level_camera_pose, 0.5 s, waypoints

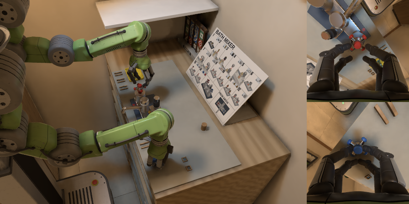R 21 861 497, 0 100 0, 44 0 90, 19, tips 18 -17 146, 18 18 146, -18 6 142, -18 -5 142. L -58 741 851, 0 100 0, -90 0 43, 32, tips 18 24 147, 18 -24 147, -18 -21 146, -18 21 146. Base. Camera 896, 0 72 69, 100 0 0
R505715374500600500544500590019t500500500i500500500m500500500r500500500 L486685463500600500410500543032t500500500i500500500m500500500r500500500 B500500500

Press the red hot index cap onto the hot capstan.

R505715374500600500544500590005t500517493i500475489m500490495r500510495 L486683463500600500410500544014t500490500i500510500m500508500r500490500
